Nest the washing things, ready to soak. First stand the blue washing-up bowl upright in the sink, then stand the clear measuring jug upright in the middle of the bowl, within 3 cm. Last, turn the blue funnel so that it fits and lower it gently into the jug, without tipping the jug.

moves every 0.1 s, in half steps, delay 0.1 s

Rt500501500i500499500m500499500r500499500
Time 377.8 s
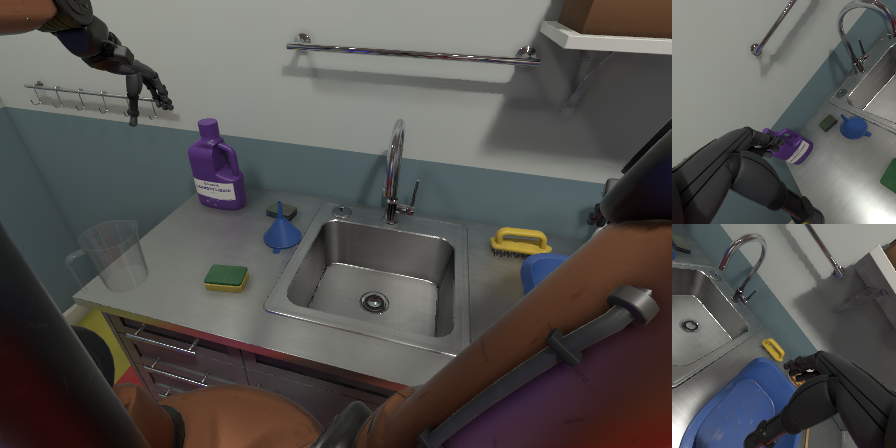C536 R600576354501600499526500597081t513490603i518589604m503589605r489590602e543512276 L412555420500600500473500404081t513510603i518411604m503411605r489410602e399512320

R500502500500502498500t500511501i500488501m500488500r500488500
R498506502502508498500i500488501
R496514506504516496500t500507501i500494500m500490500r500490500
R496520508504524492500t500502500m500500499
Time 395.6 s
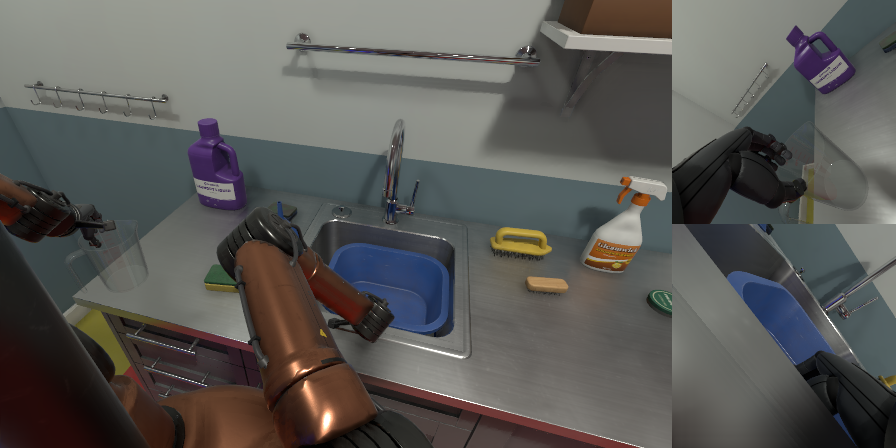C536 R523682397502599511522489597024t513519603i519556606m504555603r489556603e475580349 L374616400492597522533524409028t513479604i518439605m504437605r490436602e383519317

Rt499489500i499509499r500509499
Rt500504500i499500501m500501501r500503500
hold
hold
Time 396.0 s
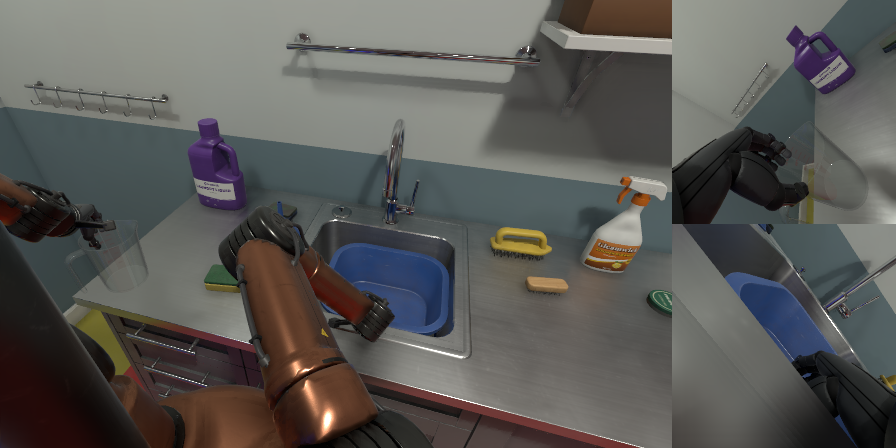C536 R523682397502599510522489597053t513505604i518571605m504570605r489570602e475580349 L374616400492597522533524409035t513484604i518437605m503437605r490436602e383519317

R500498500 L500500500
R500488500e492498496 L500506500
R500476498e494482496 L500516500
R500460498e498464494 L500530502e458528509
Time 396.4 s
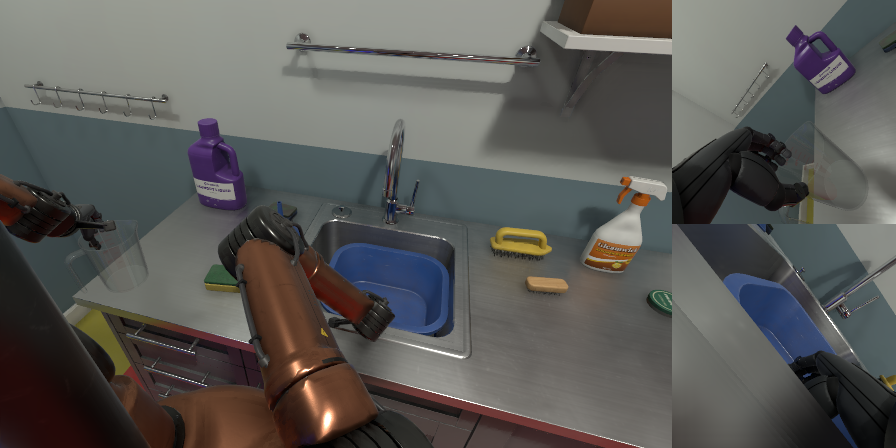C536 R523681397502599510522490597049t513508604i517570605m504570605r490570602e474579349 L374617400492597522533524409035t513484604i518437605m503437605r490436602e381520318

R500442498e498446492 L498542504e444544507
R504426496e502432488 L496550504e436558507
R510416490e508422484 L498554504500502500500e434566507
R518410482e514416482 L500552502e440566505
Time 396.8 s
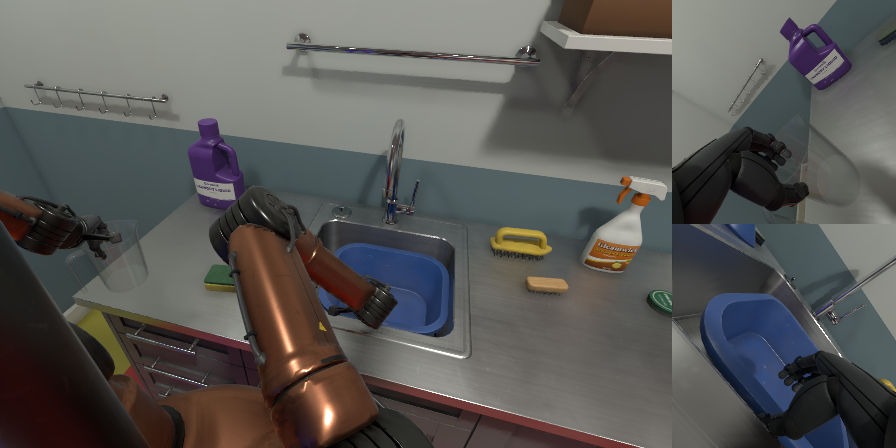C536 R524667397502599511522489597049t513508604i517570605m504570605r490570602e474565346 L374627401492597522533524409035t513484604i518437605m503437605r490436602e368532319

R528410476e520414478 L500546502e450562503
R534410472500498500500e528418476 L500532502e464548500
R540410470502496500500e532420474 L500520500e476532498
R546412467506496500500 L500510500
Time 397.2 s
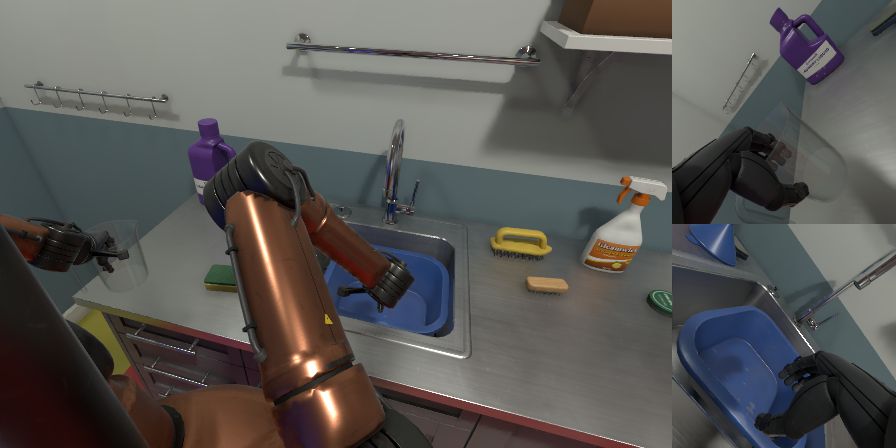C536 R530647392502599511521489597049t513508604i517570605m504570605r490570602e480547341 L373636401492597523532524408035t513484604i518437605m503437605r490436602e359542319

R552416467510494498500
R558420467514492498500e546446475
R560422467516490498500e550452477
R560422467516488498500e556450473
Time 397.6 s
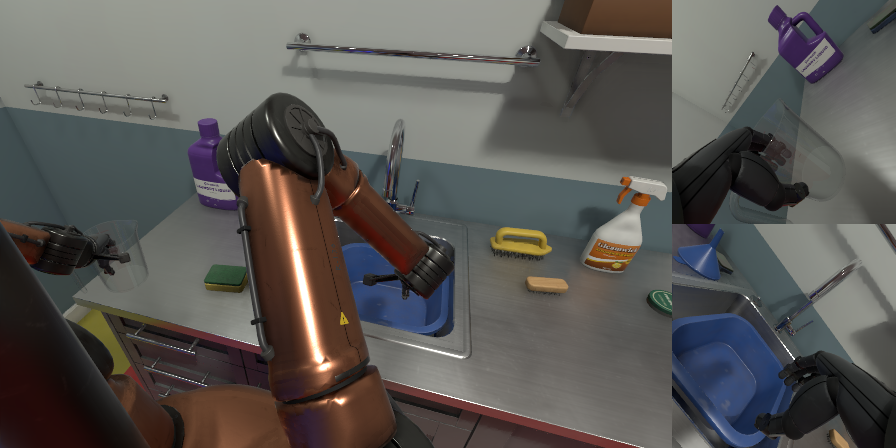C536 R541629385503598520515480597049t513508604i517570605m504570605r490570602e490534335 L373637402492597523532524408035t513484604i518437605m503437605r490436602e359543319

R560422467516490498500e558452469
R556430469514490498500e554458469
R548440473512492498500e546466471
R534456482508494500500e532476480
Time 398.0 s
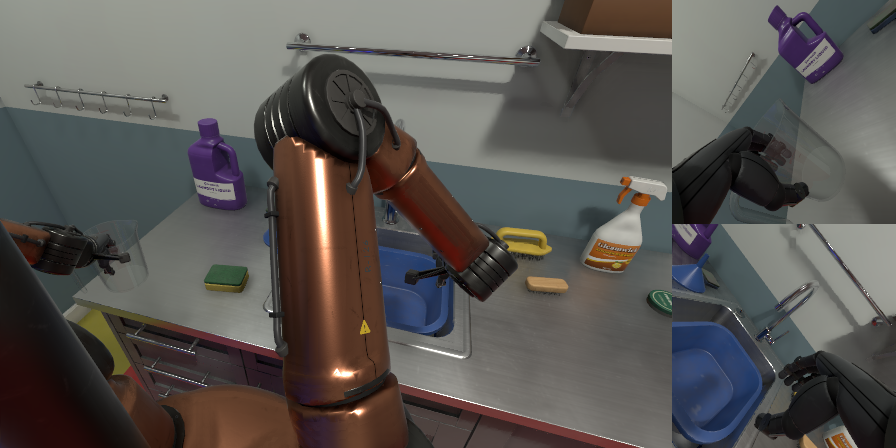C536 R554613378502595531507469595049t513508604i517570605m504570605r490570602e501525329 L374636401492597523532524408035t513484604i518437605m503437605r490436602e359543319

R522472490506496500500
R510486496
hold
R500498500
